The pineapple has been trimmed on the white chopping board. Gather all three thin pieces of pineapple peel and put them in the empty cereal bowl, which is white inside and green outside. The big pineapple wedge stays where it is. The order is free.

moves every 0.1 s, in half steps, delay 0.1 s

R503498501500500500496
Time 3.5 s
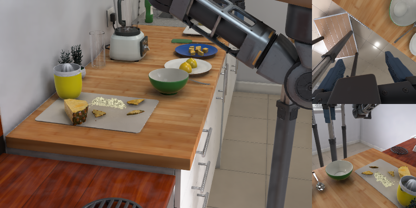C524 R561594608500600500447500585094e513548533

R500498500
R493500497500500500493
R484506494
R473512492500500500494
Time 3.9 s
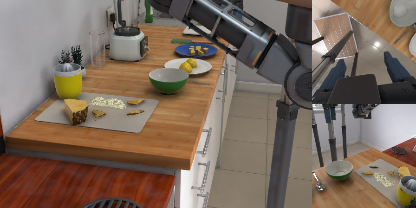C524 R559594607500600500447500585087e512548532

R460516491
R451520487500502500497
R442524486
R437526484501502502496
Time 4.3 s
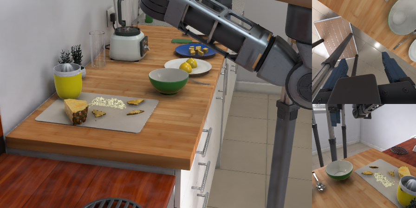C524 R550599605501600500448500585080e509551527

R426530482
R419532479498500501496
R412536479498500501500
R409536479500502500497
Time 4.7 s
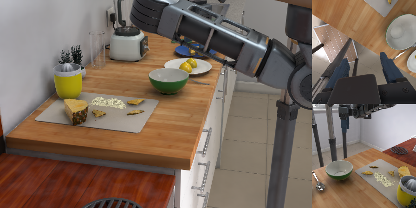C524 R530607601500600500449500586072e502558516

R409540479
R409542479501502502496
R412542479
R411546478500502500497
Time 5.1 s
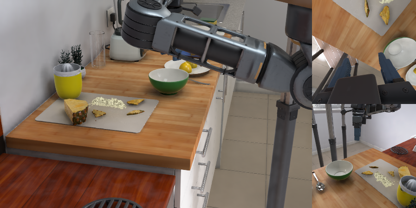C524 R513615597500600500450500587065e498564509

R416550479
R426554482499500503496
R437558484499500503500
R448560487501502502496
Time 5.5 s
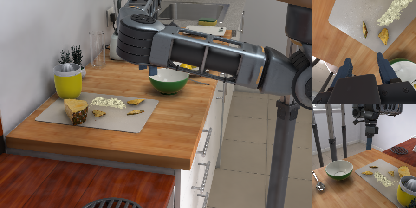C524 R494629592500600500451500587058e495574502

R465562490
R484562494500500500497
R494556499
R497546499500502500496
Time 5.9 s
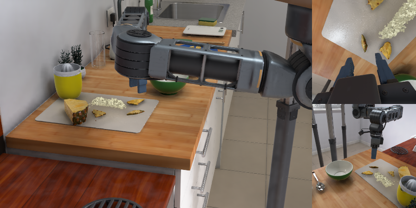C524 R488642591501600500451500587051e494581501

R500534500
R500520500
R502508499
R502500499
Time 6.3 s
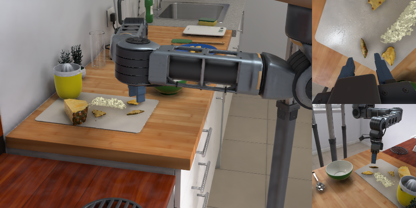C524 R488648590501600500452500588047e493585501

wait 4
R504494499
R504492499
R504494499
hold
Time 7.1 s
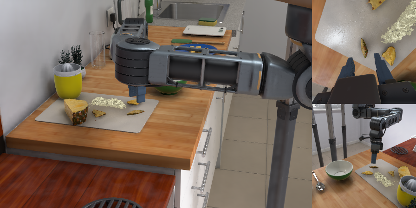C524 R488648590501600500452500588047e493584501

hold
hold
R503508501
R503522501
R502538499
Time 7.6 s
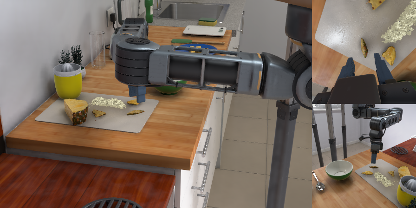C524 R488650590501600500452500588047e493586501

R502542499
R502538499
R503528501
R502514499
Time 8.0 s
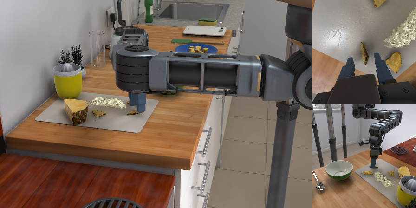C524 R488658590501600500452500588047e493590501

hold
hold
R503496501
R503496501501500502497
R503498501501500502497
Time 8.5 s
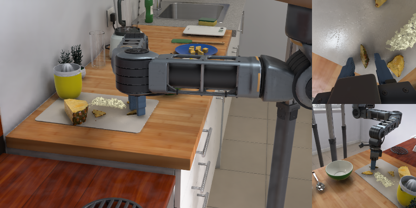C524 R488660590501600500452500588047e493591501

R502500499
R502500499
R502498499500500500496
hold
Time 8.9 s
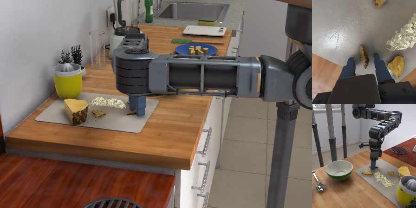C524 R488660590500600500452500588040e493591501

R503496501500500500497
hold
R503496501500500500497
hold
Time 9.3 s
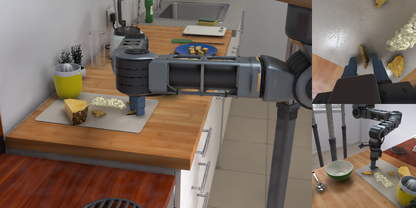C524 R488660590500600500452500588034e493591501

R502496499498500501497
hold
R503498501500500500497
hold
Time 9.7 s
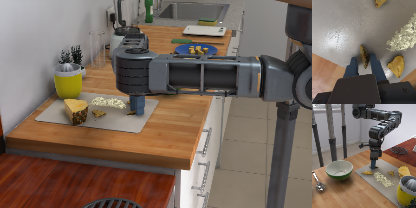C524 R488660590500600500452500588028e493591501

R502496499500500500497
hold
R502496499500500500497
hold
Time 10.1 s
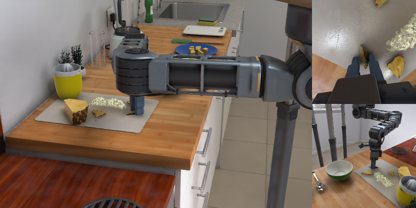C524 R488660590500600500452500588022e493591501

R503496501500500500497
hold
R504498499501500502497
hold
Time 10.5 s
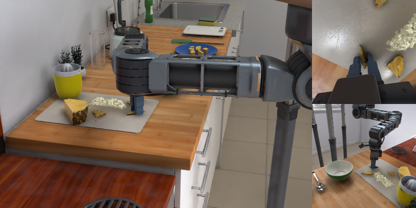C524 R488660590500600500452500588017e493591501

R502498499500500500497
hold
R502500499500500500497
hold
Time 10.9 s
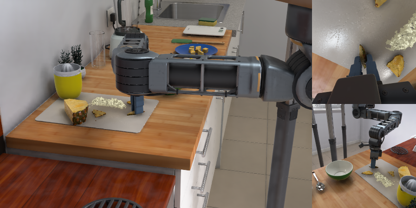C524 R488660590500600500452500588014e493591501

R503500501500500500497
R503500501500500500497
R503500501500500500497
R502500499500500500497
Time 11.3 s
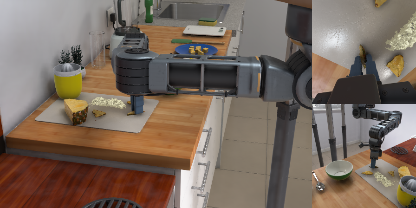C524 R488660590500600500452500588013e493591501

R502500499500500500497
R502500499500500500497
R503500501500500500497
R503500501500500500497
R503500501498500501497
R503496501500500500497
R503488501500500500497
R503476501500500500497
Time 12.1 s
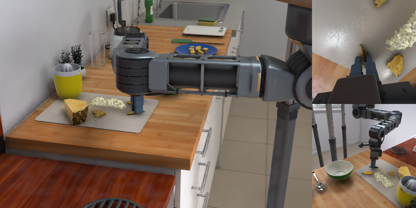C524 R488659590500600500452500588010e493590501

R504464502500500500497
R503452501
R504446502500500500497
R504460502
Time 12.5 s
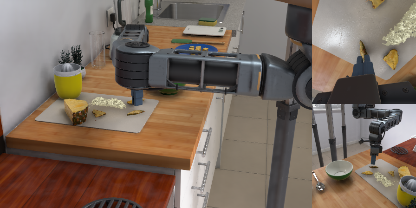C524 R488650591500600500452500588000e493585501

hold
hold
R503496501500500500538
R503498501
R502500499
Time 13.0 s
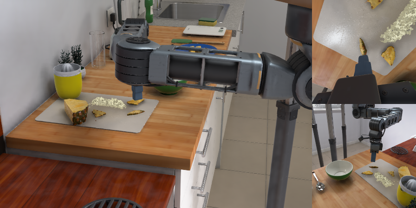C524 R488648591500600500452500588000e493584502

R502506499
R502510499
R503512501
R501514502
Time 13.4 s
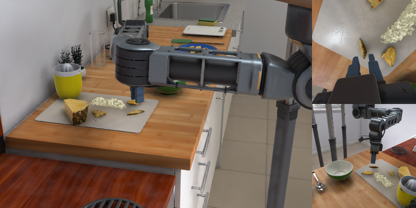C524 R488650591500600500452500588027e493585502

R501516502
R502518499
R503518498
R503518498
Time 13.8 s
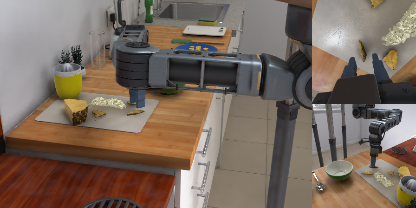C524 R488654591500600500452500588038e493587502

R502516499
R499516498
R499514498
R502510499
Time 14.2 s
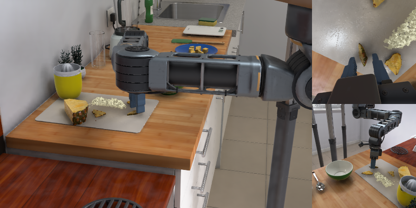C524 R487659591500600500452500588038e493590502

R502506499
R502502499
hold
R503498501
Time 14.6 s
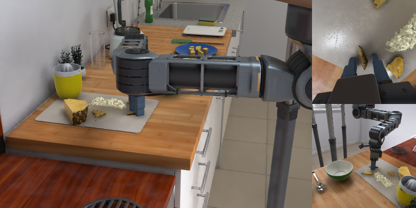C524 R487661591500600500452500588038e493591502

hold
hold
R503498501500500500497
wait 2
R503498501500500500497
hold
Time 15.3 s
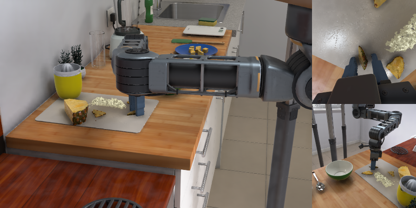C524 R487661591500600500452500588032e493591502

R502498499500500500497
hold
R502498499500500500497
hold
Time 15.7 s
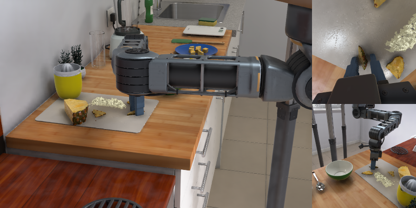C524 R487661591500600500452500588026e493591502

R503498501500500500497
hold
R503498501500500500497
hold
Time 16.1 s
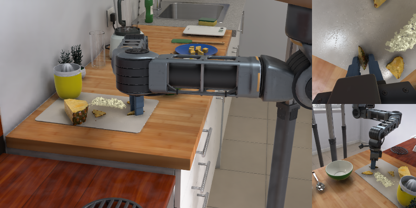C524 R487661591500600500452500588020e493591502

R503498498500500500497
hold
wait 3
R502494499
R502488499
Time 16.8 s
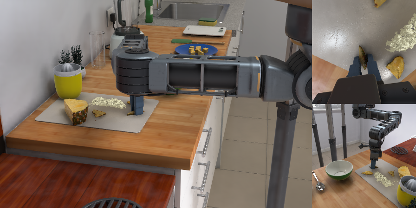C524 R487661591500600500452500588018e493591502

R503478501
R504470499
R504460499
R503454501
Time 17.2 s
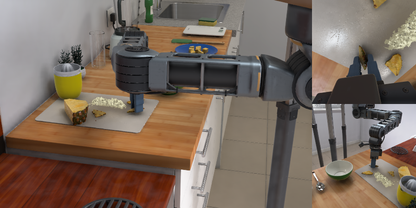C524 R488657591500600500452500588019e493588501

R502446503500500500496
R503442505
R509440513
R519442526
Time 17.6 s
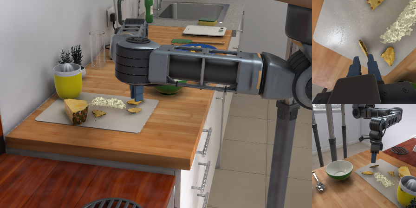C524 R488647591500600500452500588019e494583502

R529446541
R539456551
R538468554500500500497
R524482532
